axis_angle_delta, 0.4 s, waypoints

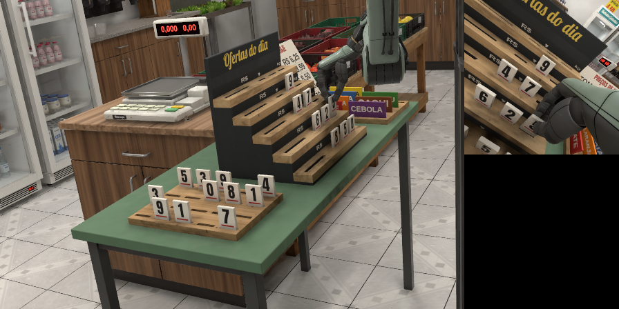R 275 -517 924, 8 2 -100, 96 -26 8, 3, tips 19 44 148, 31 67 150, 8 66 150, -14 52 67. Base. Camera 19 1319 1391, 30 -90 -32, -95 -27 -13

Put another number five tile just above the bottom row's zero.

position: 0.0 0.0 -0.5; gripper: 0.0; thumb: 0.1 1.2 -0.4; index: -0.1 -0.5 -0.2; middle: -0.1 -0.6 -0.3; ring: 0.0 0.0 0.0
base: 0.0 0.0 0.0
